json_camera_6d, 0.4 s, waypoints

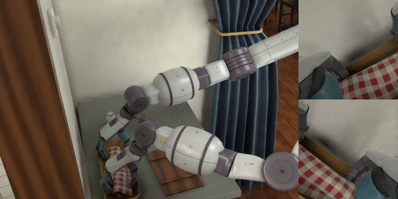R -138 218 1655, 9 85 52, -97 19 -14, 56, tips 21 20 153, 30 96 155, 6 96 155. L -100 311 1491, 9 85 52, 97 -18 14, 56, tips 21 -20 153, 30 -96 155, 5 -96 155. Base. Camera 1912, -9 -85 -52
{"right": {"position": [-0.138, 0.218, 1.655], "rotation": [0.221, 0.493, -0.841, -0.971, 0.188, -0.145], "gripper": 0.056, "thumb": [0.021, 0.020, 0.153], "index": [0.030, 0.096, 0.155], "middle": [0.006, 0.096, 0.155]}, "left": {"position": [-0.100, 0.311, 1.491], "rotation": [-0.216, -0.493, 0.843, 0.973, -0.185, 0.142], "gripper": 0.056, "thumb": [0.021, -0.020, 0.153], "index": [0.030, -0.096, 0.155], "middle": [0.005, -0.096, 0.155]}, "base": [0.000, 0.000, 0.000]}

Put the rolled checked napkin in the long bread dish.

{"right": {"position": [-0.140, 0.208, 1.650], "rotation": [0.222, 0.493, -0.841, -0.971, 0.187, -0.147], "gripper": 0.060, "thumb": [0.021, 0.017, 0.153], "index": [0.030, 0.096, 0.155], "middle": [0.006, 0.099, 0.155]}, "left": {"position": [-0.100, 0.300, 1.484], "rotation": [-0.217, -0.493, 0.843, 0.973, -0.184, 0.142], "gripper": 0.057, "thumb": [0.021, -0.020, 0.154], "index": [0.030, -0.096, 0.155], "middle": [0.005, -0.096, 0.155]}, "base": [0.000, 0.000, 0.000]}
